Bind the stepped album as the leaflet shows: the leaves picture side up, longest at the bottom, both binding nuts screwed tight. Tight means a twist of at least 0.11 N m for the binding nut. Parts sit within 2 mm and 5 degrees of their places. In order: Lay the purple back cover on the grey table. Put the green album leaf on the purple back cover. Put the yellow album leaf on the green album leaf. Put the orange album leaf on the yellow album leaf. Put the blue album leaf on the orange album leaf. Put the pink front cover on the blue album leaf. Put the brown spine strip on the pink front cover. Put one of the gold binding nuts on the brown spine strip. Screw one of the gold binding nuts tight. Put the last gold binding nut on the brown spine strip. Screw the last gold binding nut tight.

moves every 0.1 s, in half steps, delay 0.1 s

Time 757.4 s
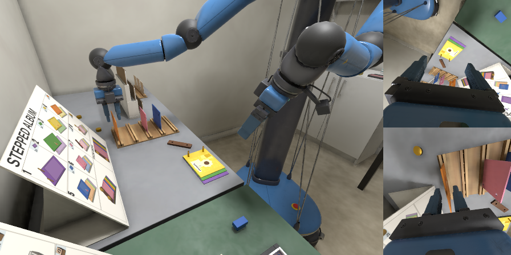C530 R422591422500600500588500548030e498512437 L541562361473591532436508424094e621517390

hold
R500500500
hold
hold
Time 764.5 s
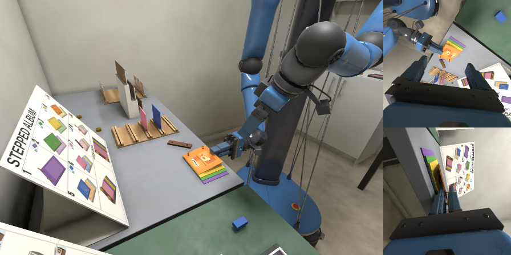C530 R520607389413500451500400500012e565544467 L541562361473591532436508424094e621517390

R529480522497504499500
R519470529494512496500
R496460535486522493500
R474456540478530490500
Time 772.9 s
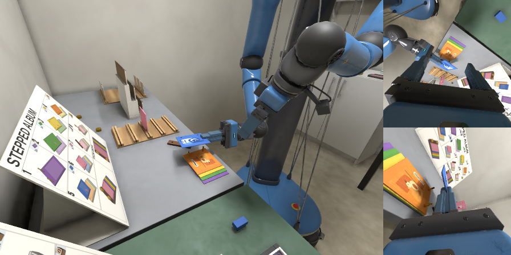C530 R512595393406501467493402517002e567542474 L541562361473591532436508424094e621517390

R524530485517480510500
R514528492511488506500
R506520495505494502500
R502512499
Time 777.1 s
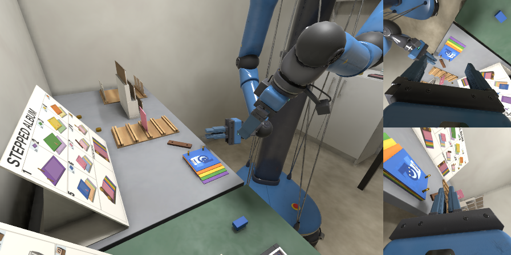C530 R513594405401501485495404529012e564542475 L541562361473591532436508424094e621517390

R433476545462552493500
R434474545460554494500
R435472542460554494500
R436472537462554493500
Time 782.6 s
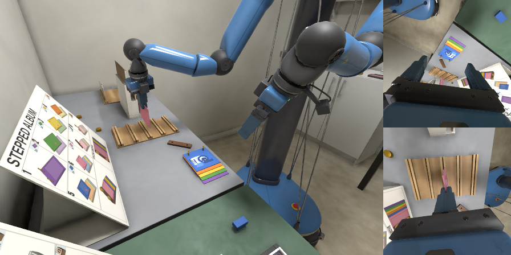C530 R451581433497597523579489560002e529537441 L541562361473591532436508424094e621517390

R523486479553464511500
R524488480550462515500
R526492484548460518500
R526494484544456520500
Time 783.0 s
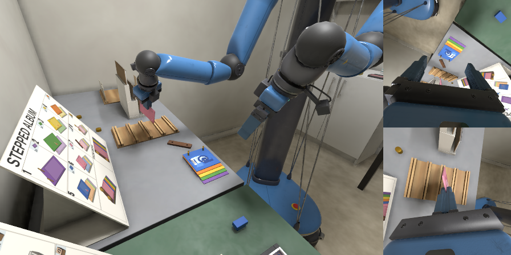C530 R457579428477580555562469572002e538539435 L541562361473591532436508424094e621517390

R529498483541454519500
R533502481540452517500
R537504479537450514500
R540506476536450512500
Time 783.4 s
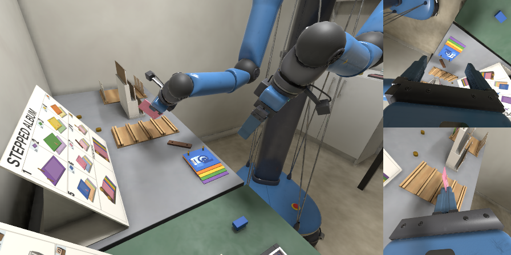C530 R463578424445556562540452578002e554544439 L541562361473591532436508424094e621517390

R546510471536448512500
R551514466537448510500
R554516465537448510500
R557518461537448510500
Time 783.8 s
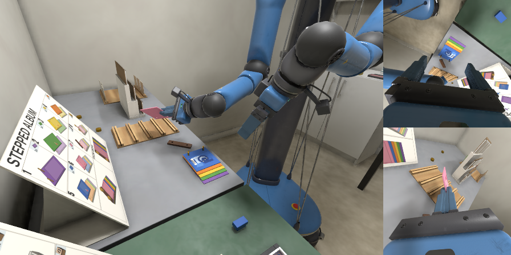C530 R474581417419534548515433573002e567546450 L541562361473591532436508424094e621517390

R559520461537448510500
R560522458537448510500
R564524456538448512500
R563524454536448512500
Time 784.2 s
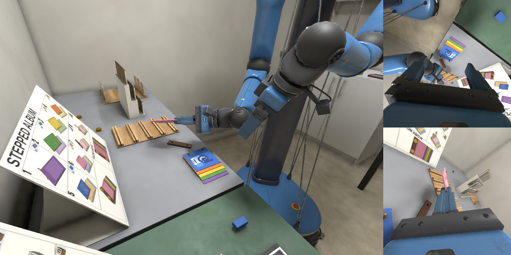C530 R488585408403517519495415552002e573544463 L541562361473591532436508424094e621517390

R565526454537448514500
R566530455536450517500
R568532456534450518500
R568534461531450517500
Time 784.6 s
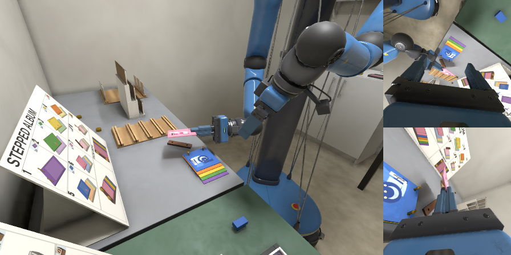C530 R502591398402505483492403523002e571543472 L541562361473591532436508424094e621517390

R560538469526456515500
R550540475523464512500
R535536485515476509500
R518530492509486505500
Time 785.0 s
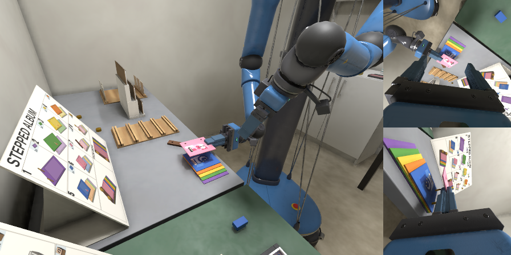C530 R515599392411500454498400502002e567542475 L541562361473591532436508424094e621517390

R506520495
R501512497
R500506500
hold
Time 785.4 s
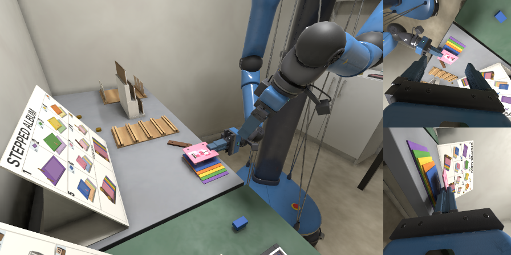C530 R517603390413500450500400500002e567543472 L541562361473591532436508424094e621517390

hold
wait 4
R503500501
hold
R503504501
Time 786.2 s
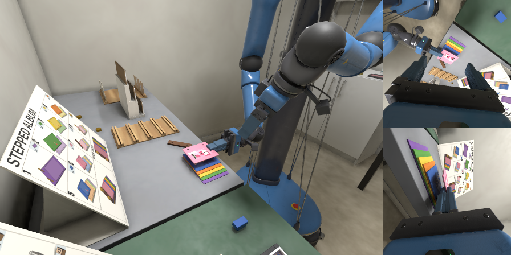C530 R517604391413500451500400500002e567543472 L541562361473591532436508424094e621517390

R502506499
R500506500
R500506500
hold
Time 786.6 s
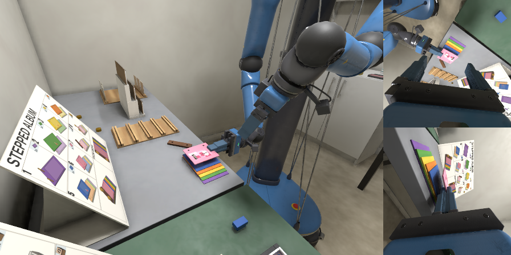C530 R517605391413500451500400500002e566543471 L541562361473591532436508424094e621517390

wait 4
R500500500500500500514
R500500500500500500510
hold
hold
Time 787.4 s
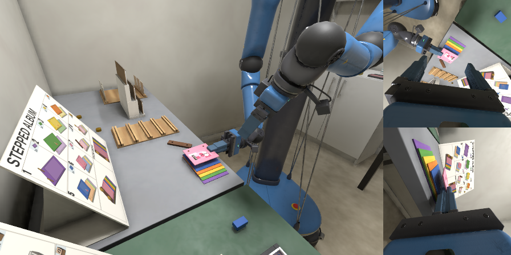C530 R517605391413501451500400500002e567543471 L541562361473591532436508424094e621517390

hold
hold
hold
hold
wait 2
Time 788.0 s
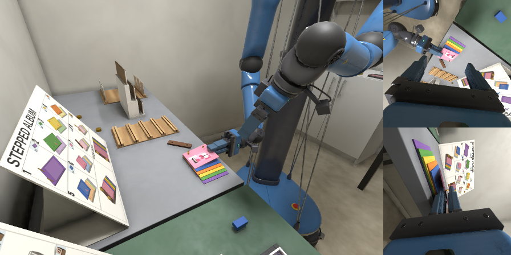C530 R517605391413500451500400500012e567543471 L541562361473591532436508424094e621517390

R506498504
R512498508
R523496512
R530492517
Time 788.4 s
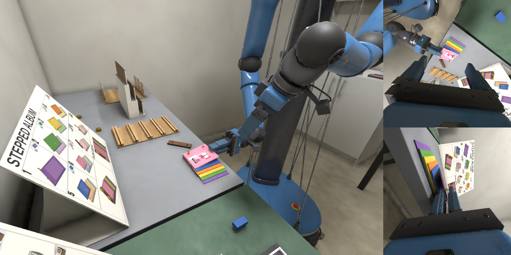C530 R519605392413501451500400500012e566543471 L541562361473591532436508424094e621517390

R531482521497502499500
R526472524496508495500
R511466524492516486500
R494464525484524479500
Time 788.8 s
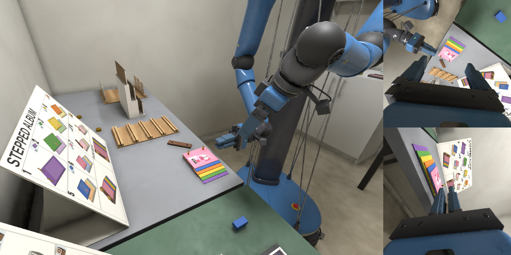C530 R525601397411502454496400502012e558542475 L541562361473591532436508424094e621517390

R481470526479532472500
R473478527476538467500
R469486529474544466500
R469490529474546466533
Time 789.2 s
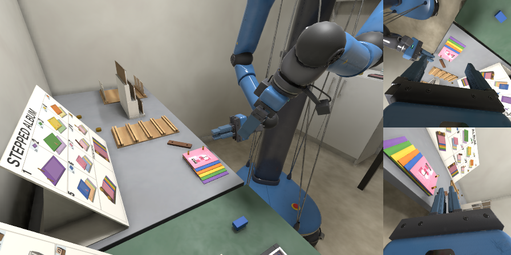C530 R520595403405518477476405522012e558540480 L541562361473591532436508424094e621517390

R467494528476548467500
R466498526477548469500
R464502523477550469500
R462504519477550469500
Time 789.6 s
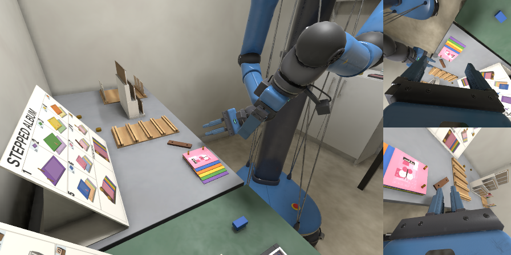C530 R513594409409541506467419549027e567540480 L541562361473591532436508424094e621517390

R464504514475550469500
R468506512475548468500
R471506509473546468500
R471506504471546469500
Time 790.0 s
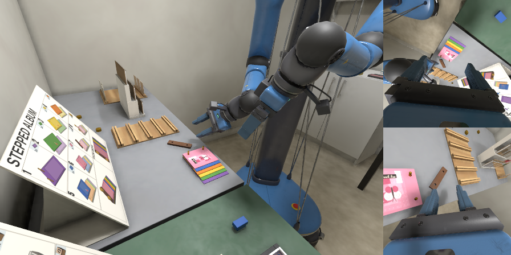C530 R505595412429565527472439575045e574543471 L541562361473591532436508424094e621517390

R474508501468546468500
R477508497466544469500
R476512495466542469500
R473516494466542467500
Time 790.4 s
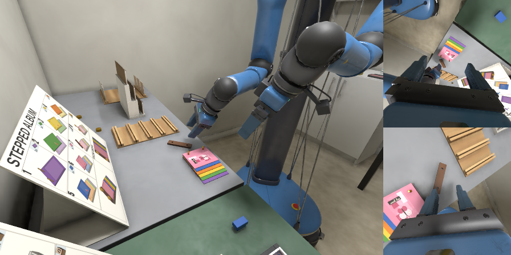C530 R499597412458586528490465593045e574545460 L541562361473591532436508424094e621517390

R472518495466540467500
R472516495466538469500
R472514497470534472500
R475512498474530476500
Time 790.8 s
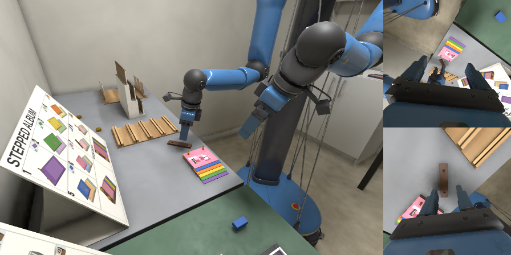C530 R493601410487598512514490599045e567545450 L541562361473591532436508424094e621517390

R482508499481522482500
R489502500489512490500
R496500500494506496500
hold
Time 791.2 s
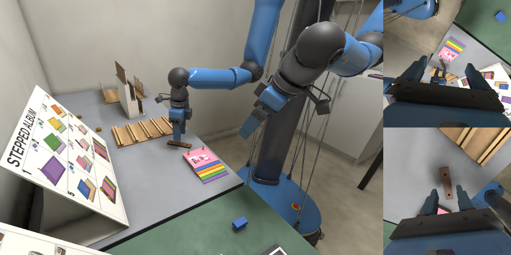C530 R489603410500600500527500596045e561545447 L541562361473591532436508424094e621517390

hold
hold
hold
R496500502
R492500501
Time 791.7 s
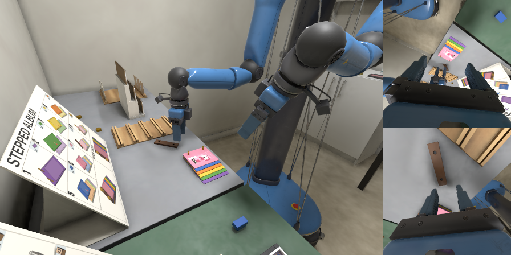C530 R489603410500600500528500596045e561545447 L541562361473591532436508424094e621517390

R487500501
R487500501
R490498502500502500500
R492498501
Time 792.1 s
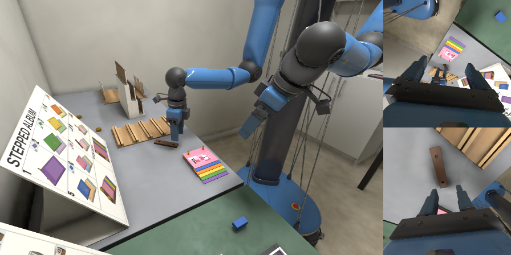C530 R487603410500600500528500596045e559545446 L541562361473591532436508424094e621517390

R494500501
R498500501
hold
hold
hold
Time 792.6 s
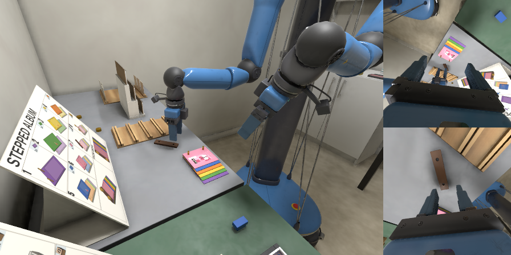C530 R486603411500600500529500596045e558545446 L541562361473591532436508424094e621517390

R489500500
R477500502
R466498502500498500500
R464500503
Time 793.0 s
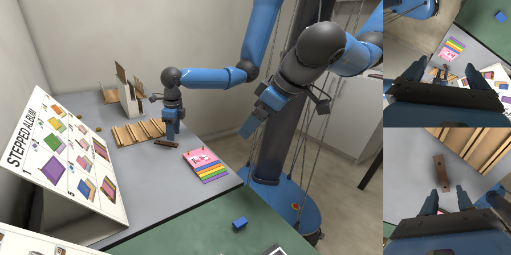C530 R482603411500600500528500596045e556545445 L541562361473591532436508424094e621517390

R466498502
R475498502
R487498501
hold
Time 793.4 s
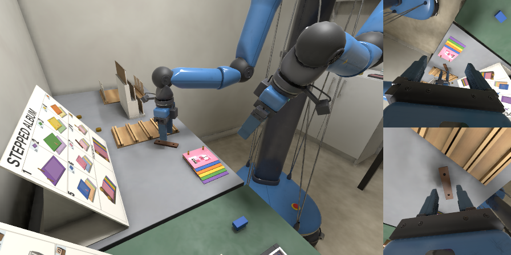C530 R476603411500600500528500596045e550544443 L541562361473591532436508424094e621517390

hold
hold
R500500500
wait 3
R500508500
R500518500500498500500
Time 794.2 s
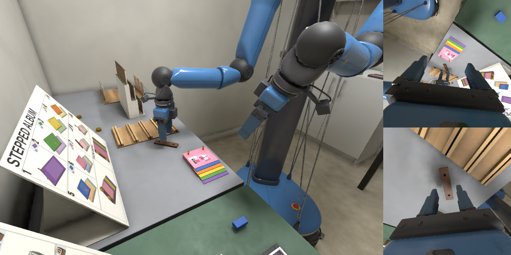C530 R476603411500600500528500596045e550543443 L541562361473591532436508424094e621517390

R500532500
R500540500502500499500
R500534500
R500522500
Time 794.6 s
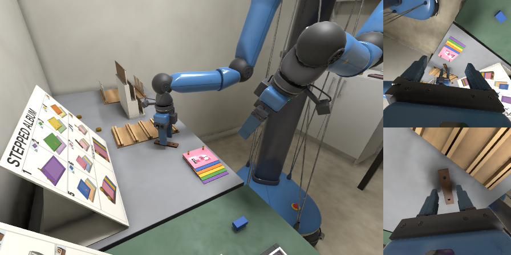C530 R476610411500600500527500596045e549543442 L541562361473591532436508424094e621517390

R501512502
hold
hold
R500498500500500500465
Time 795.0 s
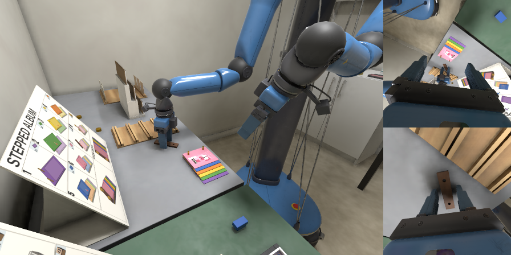C530 R476613411500600501527499596045e548543442 L541562361473591532436508424094e621517390

hold
hold
hold
hold
hold
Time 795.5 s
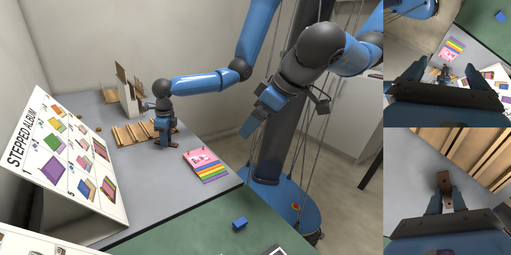C530 R476613411500600501527499596023e548543442 L541562361473591532436508424094e621517390

hold
hold
R500492500
R502482499500502500500
R504474498500510500500
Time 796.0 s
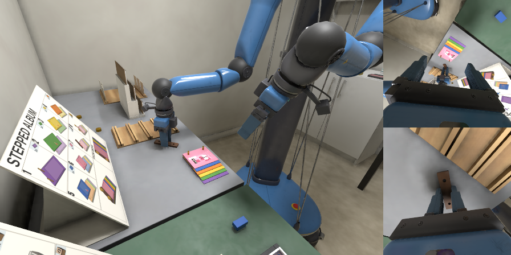C530 R475612411500600501527499596023e548543442 L541562361473591532436508424094e621517390

R507468497503520501500
R514468496505534502500
R517472495507546501500
R521478493507558501500
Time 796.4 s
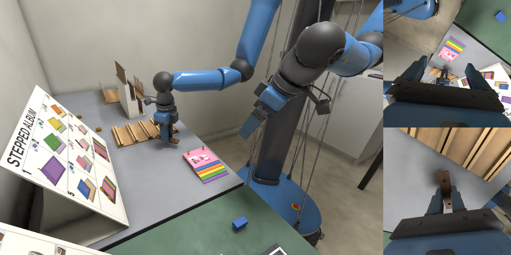C530 R477606411499600502542498591023e550544442 L541562361473591532436508424094e621517390

R523482492507564501500
R525484491504566500500
R526486489499566498500
R523486488497568497500
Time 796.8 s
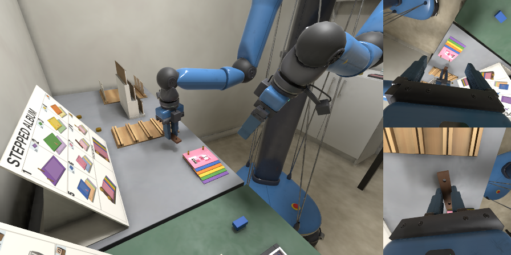C530 R482601409501600507578495562023e552544442 L541562361473591532436508424094e621517390

R522488486497568497500
R523488483495566498500
R526488484495566498500
R526490484497568497500
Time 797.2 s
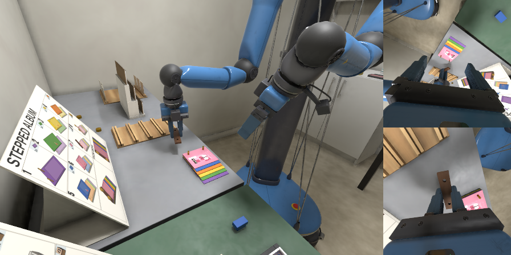C530 R487599406505600503599495515023e554544443 L541562361473591532436508424094e621517390

R527492486499568498500
R527494488501566502500
R529498487502566504500
R530504489502568505500
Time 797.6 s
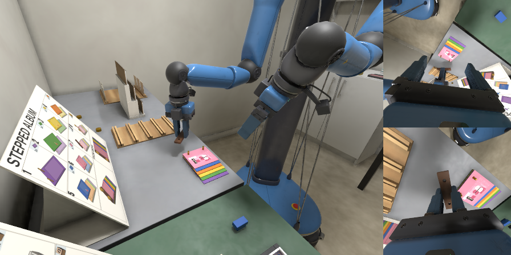C530 R493597402505600499593495465023e558545445 L541562361473591532436508424094e621517390

R530506489504566505500
R528508490502558504500
R525510493501550502500
R519510494500536500500
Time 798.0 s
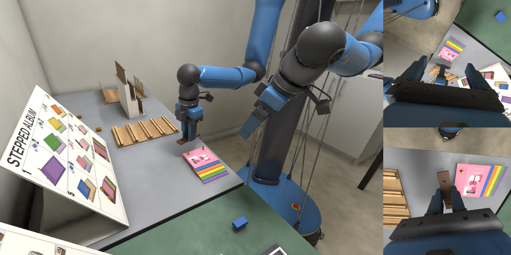C530 R500598400501600499566499425023e563545447 L541562361473591532436508424094e621517390

R511508495500522500500
R506504499500512500500
hold
R500498500
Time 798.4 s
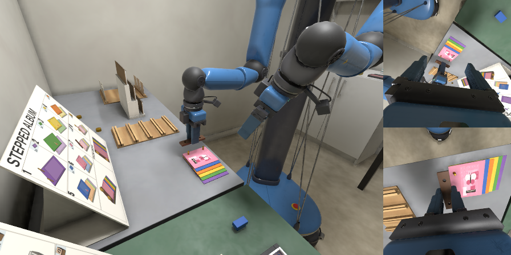C530 R503600399501600500550499413023e565545448 L541562361473591532436508424094e621517390

hold
hold
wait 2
R504502494
R508504488
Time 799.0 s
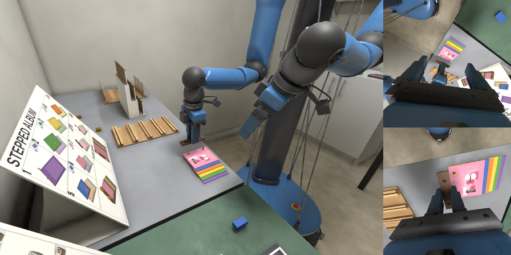C530 R503600399501600499550499413023e565545448 L541562361473591532436508424094e621517390

R510506483
R513508479
R512508482
R510506487498502501500
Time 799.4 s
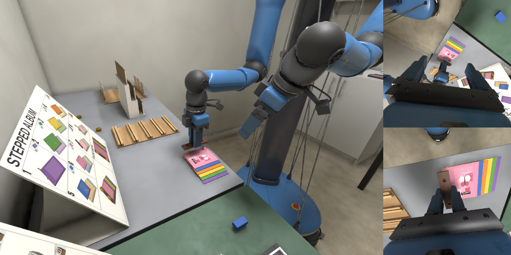C530 R505602395501600500550499413023e565545448 L541562361473591532436508424094e621517390

R506506493
R502510499
R500512500
R500514500
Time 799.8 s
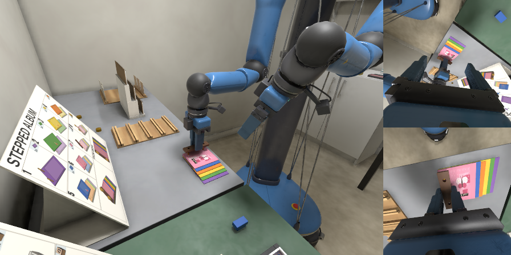C530 R506604394500600499549499413023e565545448 L541562361473591532436508424094e621517390

R500516500
R500516500
R500512500
R500510500
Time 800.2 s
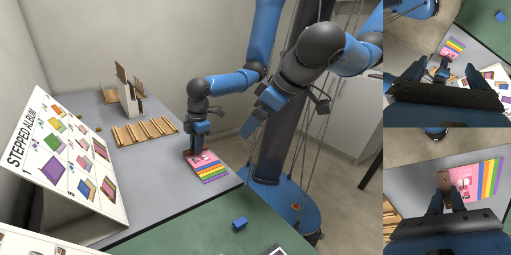C530 R506607393500600499549499413023e565545448 L541562361473591532436508424094e621517390

hold
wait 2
R501500502500500500515
R501500502500500500513
hold
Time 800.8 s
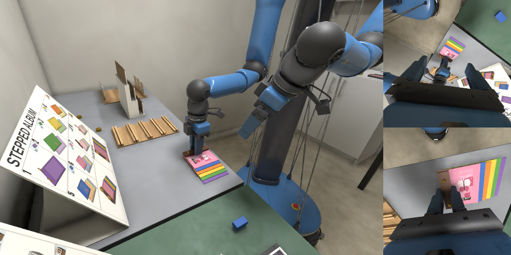C530 R506608394500600499549499413023e565545448 L541562361473591532436508424094e621517390

hold
hold
hold
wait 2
R500490500
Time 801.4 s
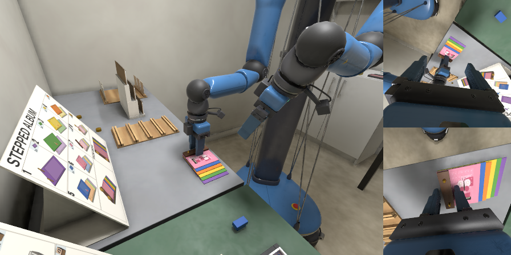C530 R506608394500600499549499413036e565545448 L541562361473591532436508424094e621517390

R496480502
R488466508501500502500
R476452515
R459444525501502502500
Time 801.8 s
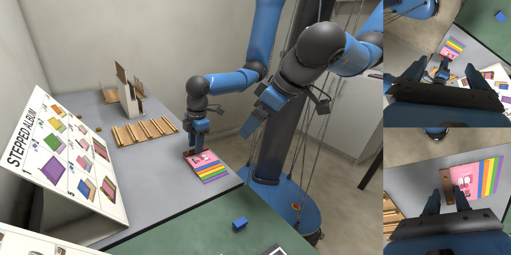C530 R505604394500600499549499413036e565545448 L541562361473591532436508424094e621517390

R442442537500504504507
R428446545498506505500
R421454553497508503500
R416462557495506504500
